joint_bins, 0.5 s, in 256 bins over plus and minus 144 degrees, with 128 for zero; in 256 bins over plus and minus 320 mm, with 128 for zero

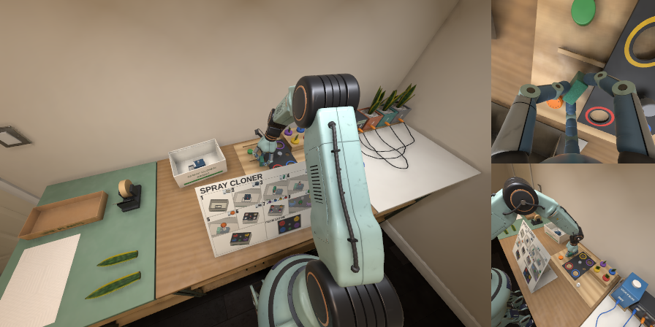R joints 12 45 88 18 45 77, 564 -71 56, 5 20 -98, -21 -96 -21, 32, tips 0 -13 143, 27 11 146, -27 11 146. Torso joints 322. Base. Head -18 50. Camera 42 186 709, 61 -20 -77, -31 -95 0

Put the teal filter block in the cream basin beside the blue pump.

122 122 125 124 136 135 30 128 128 128 128 129 128 128 128 128 128 128 128 128 128 128
